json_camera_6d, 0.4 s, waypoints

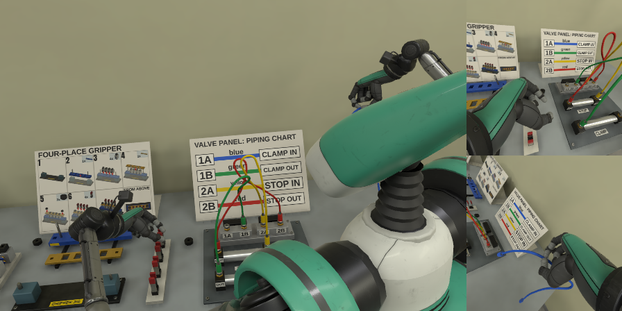R 392 -134 1108, -9 93 35, -60 -34 73, 0, tips 18 44 107, 19 60 108, 6 45 63, -10 43 56, -22 42 51. L -194 210 983, 71 58 41, 15 44 -89, 14, tips 15 -27 124, 15 -67 126, 7 -44 74, -10 -40 66, -22 -39 59. Base. Camera 1673, -6 -89 -45
{"right": {"position": [0.392, -0.134, 1.108], "rotation": [-0.794, 0.144, -0.591, -0.601, -0.336, 0.725], "gripper": 0.000, "thumb": [0.018, 0.044, 0.107], "index": [0.019, 0.060, 0.108], "middle": [0.006, 0.045, 0.063], "ring": [-0.010, 0.043, 0.056], "little": [-0.022, 0.042, 0.051]}, "left": {"position": [-0.194, 0.210, 0.983], "rotation": [0.692, -0.686, -0.222, 0.152, 0.440, -0.885], "gripper": 0.014, "thumb": [0.015, -0.027, 0.124], "index": [0.015, -0.067, 0.126], "middle": [0.007, -0.044, 0.074], "ring": [-0.010, -0.040, 0.066], "little": [-0.022, -0.039, 0.059]}, "base": [0.000, 0.000, 0.000]}

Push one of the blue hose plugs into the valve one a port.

{"right": {"position": [0.358, -0.174, 1.050], "rotation": [-0.648, 0.217, -0.730, -0.759, -0.255, 0.599], "gripper": 0.000, "thumb": [0.019, 0.051, 0.102], "index": [0.020, 0.052, 0.105], "middle": [0.007, 0.045, 0.063], "ring": [-0.010, 0.043, 0.056], "little": [-0.021, 0.042, 0.051]}, "left": {"position": [-0.194, 0.210, 0.983], "rotation": [0.692, -0.687, -0.223, 0.152, 0.440, -0.885], "gripper": 0.014, "thumb": [0.015, -0.027, 0.124], "index": [0.016, -0.067, 0.126], "middle": [0.007, -0.044, 0.073], "ring": [-0.010, -0.040, 0.066], "little": [-0.021, -0.039, 0.059]}, "base": [0.000, 0.000, 0.000]}
